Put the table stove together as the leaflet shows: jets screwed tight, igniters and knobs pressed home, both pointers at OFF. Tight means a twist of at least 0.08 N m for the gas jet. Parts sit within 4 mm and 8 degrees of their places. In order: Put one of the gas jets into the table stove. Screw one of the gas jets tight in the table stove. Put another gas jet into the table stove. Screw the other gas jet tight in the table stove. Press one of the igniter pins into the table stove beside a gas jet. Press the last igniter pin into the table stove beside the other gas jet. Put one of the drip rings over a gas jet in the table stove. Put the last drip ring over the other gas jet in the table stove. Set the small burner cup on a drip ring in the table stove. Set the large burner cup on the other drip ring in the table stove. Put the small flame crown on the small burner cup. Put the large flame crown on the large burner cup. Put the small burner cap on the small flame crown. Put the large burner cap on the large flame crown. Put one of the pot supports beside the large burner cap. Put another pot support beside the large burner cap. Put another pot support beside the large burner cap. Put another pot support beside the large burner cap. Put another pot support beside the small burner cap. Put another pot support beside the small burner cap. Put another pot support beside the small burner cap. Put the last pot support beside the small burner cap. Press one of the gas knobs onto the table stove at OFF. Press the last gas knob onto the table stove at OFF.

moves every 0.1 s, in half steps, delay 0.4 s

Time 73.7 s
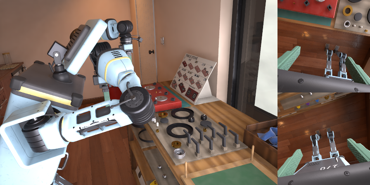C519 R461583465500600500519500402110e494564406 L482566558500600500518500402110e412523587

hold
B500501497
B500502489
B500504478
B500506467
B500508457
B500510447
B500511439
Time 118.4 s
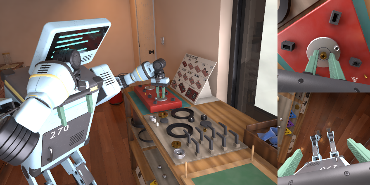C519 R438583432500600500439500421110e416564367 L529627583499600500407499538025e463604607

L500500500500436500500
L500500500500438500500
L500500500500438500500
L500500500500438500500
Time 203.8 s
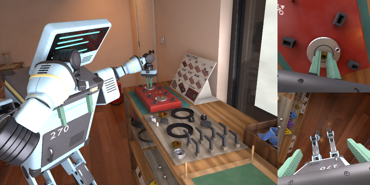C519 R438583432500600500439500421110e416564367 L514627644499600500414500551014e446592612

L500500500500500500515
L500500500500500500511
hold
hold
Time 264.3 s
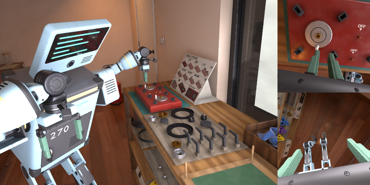C519 R433593401500600500439500421110e379561350 L509613632501600501511500401021e441589613

L534506411498518501500
L534506411500518500500
L533504414500518500500e539492497
L531502415498518501500
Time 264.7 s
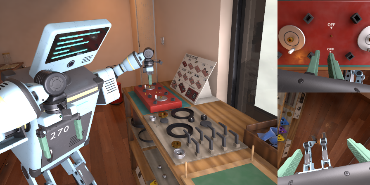C519 R433593401500600500439500421110e379561350 L516613613500600500498500400021e446591612

L533504414498518501500
L534508411500518500500
L535506409499518498500
L535504409497518499500
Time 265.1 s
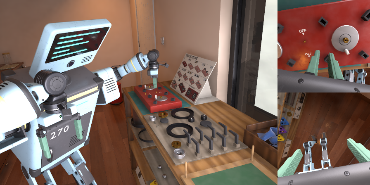C519 R433593401500600500439500421110e379561350 L523614594500600501484501401021e454590611

L534504409498518501500
L534502409500518500500
L532502410500518500500
L531502408498518501500
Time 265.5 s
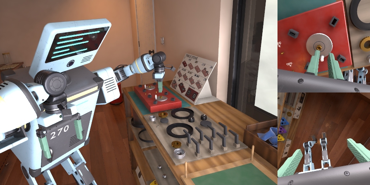C519 R433593401500600500439500421110e379561350 L530615575501600500471500404021e467589609

L532504410498518501500
L532504412499518498500
L533506414499518498500
L532512418500516500500
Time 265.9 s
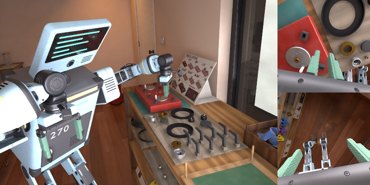C519 R433593401500600500439500421110e379561350 L537616555500600500458500409021e482586602

L526534429500512500500
L519554446500510500500
L510560469
L504554488
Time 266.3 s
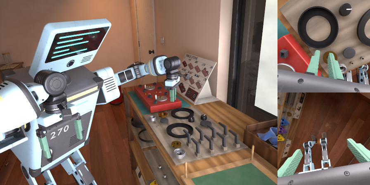C519 R433593401500600500439500421110e379561350 L544618537500600500447500415021e495582593

L501540497
L500524500
L500512500
hold
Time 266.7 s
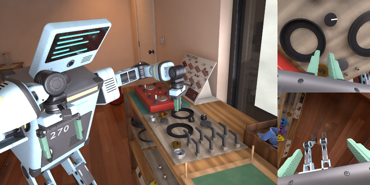C519 R433593401500600500439500421110e379561350 L547629529500600501443500418021e500582589

hold
hold
L500502500
L499506498
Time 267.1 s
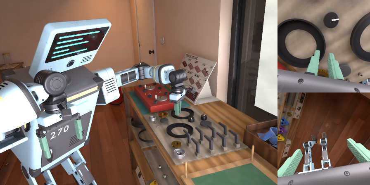C519 R433593401500600500439500421110e379561350 L547633529500600500443500418021e499582589

L499512498
L497516499497500499500
L497518499
L497518499
L498516501
L500514500
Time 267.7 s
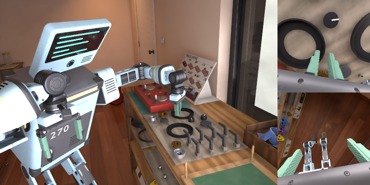C519 R433593401500600500439500421110e379561350 L547634528500600500443500418021e499582589

L500508500
L500504500
hold
hold
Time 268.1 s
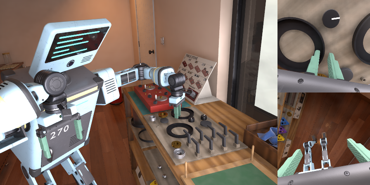C519 R433593401500600500439500421110e379561350 L546638528501600499443500418021e499583590

hold
L500500500500500500479
hold
hold
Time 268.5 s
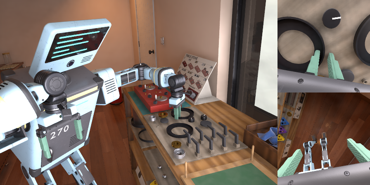C519 R433593401500600500439500421110e379561350 L546639528501600499443500418021e499583590

hold
hold
hold
L500490500
L500476500
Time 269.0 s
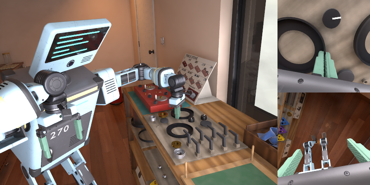C519 R433593401500600500439500421110e379561350 L546639528501600499443500418003e499583590

L500456500
L499442498
L501432497
L501428502
L496432514503492501500
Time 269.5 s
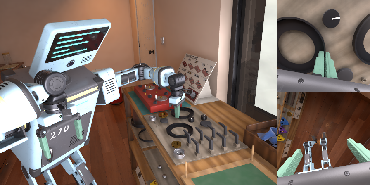C519 R433593401500600500439500421110e379561350 L546636528500600499443499418003e499582590

L491440529503484501500
L487462541500476500500
L483482547500470500500
L481494549500468500500
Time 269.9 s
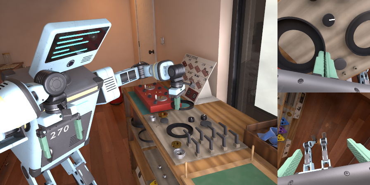C519 R433593401500600500439500421110e379561350 L546621529500600499444499417003e499581589

L483498548500468500500
L482498551503470501500
L480498552503470501500
L480498552500468500500
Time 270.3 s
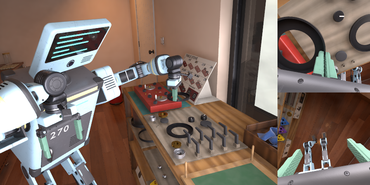C519 R433593401500600500439500421110e379561350 L543614538500600499461499408003e494583594

L482498551500468500500
L483498553502468499500
L482498551502470499500e463510522
L481500549500470500500
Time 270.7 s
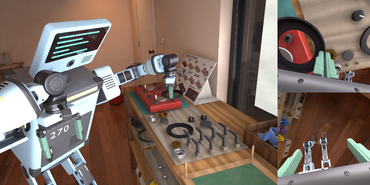C519 R433593401500600500439500421110e379561350 L539614548500600500483500401003e486587599

L481500547501470502500
L486504539500476500500
L491510529502482499500e474502511
L495514515
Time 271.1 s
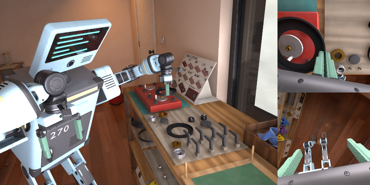C519 R433593401500600500439500421110e379561350 L535614559500600500507500400003e478590604

L499512503
L500508500
hold
hold
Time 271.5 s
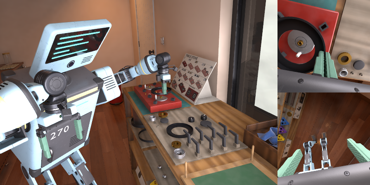C519 R433593401500600500439500421110e379561350 L532615567501600500523500403003e473591606

hold
L501502502
L501506504
L501508504
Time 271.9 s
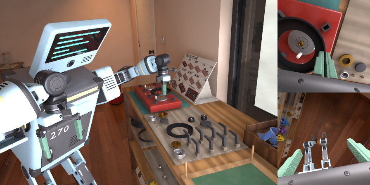C519 R433593401500600500439500421110e379561350 L532617567500600500523500403003e473591606

L501510502
L500510500
L500510500
L500510500
L500510500
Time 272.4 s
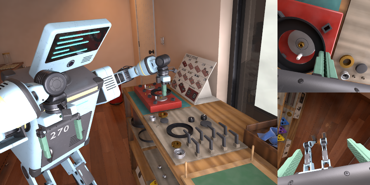C519 R433593401500600500439500421110e379561350 L533619568500600500523500403003e472591606

L500512500
L500512500
L500510500
L500510500
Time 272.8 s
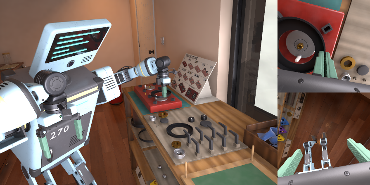C519 R433593401500600500439500421110e379561350 L533621568500600500523500403003e471592607

L500510500
L498510501
L498508501
hold
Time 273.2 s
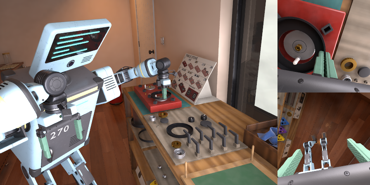C519 R433593401500600500439500421110e379561350 L533623568500600500523500403003e471592607

hold
hold
hold
L500500500
